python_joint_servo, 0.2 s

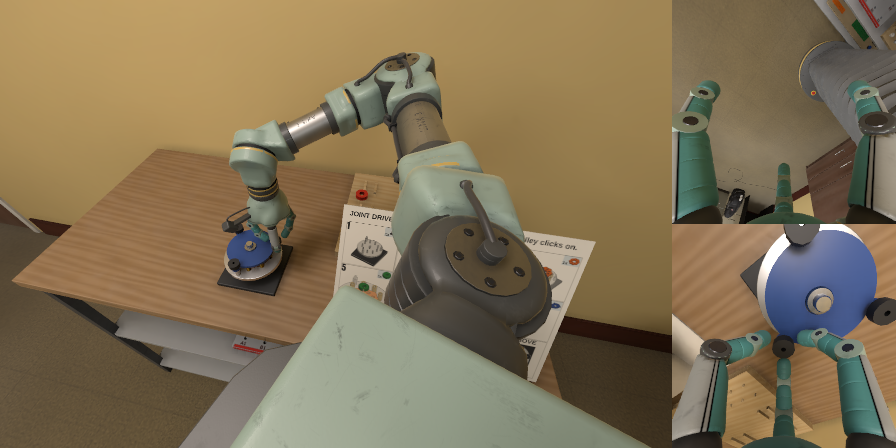R joints 96 66 -115 115 -121 85 -112, 414 -357 102, 0 0 -100, 73 -68 0, 34, tips 0 -25 147, 22 13 147, -22 12 147. L joints 110 60 -73 123 -120 147 -79, 346 292 384, 0 0 -100, 0 -100 0, 142, tips 0 82 147, 71 -41 147, -71 -41 147. Torso joints 449. Base. Head -58 48. Camera 67 -67 633, 35 -57 -74, -85 -53 0
right.servo_j([1.676, 1.144, -2.000, 2.005, -2.108, 1.480, -1.947])
right.gripper.move(0.034)
right.move_thumb(0.000, -0.025, 0.147)
right.move_index(0.022, 0.013, 0.147)
right.move_middle(-0.022, 0.012, 0.147)
left.servo_j([1.920, 1.054, -1.271, 2.147, -2.101, 2.563, -1.383])
left.gripper.move(0.142)
left.move_thumb(0.000, 0.082, 0.147)
left.move_index(0.071, -0.041, 0.147)
left.move_middle(-0.071, -0.041, 0.147)
torso.move(0.449)
base.move(0.000, 0.000, 0.000)
head.move(-1.015, 0.837)

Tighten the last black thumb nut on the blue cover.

right.servo_j([1.719, 1.134, -2.060, 2.004, -2.083, 1.445, -2.491])
right.gripper.move(0.035)
right.move_index(0.023, 0.013, 0.147)
head.move(-1.013, 0.837)
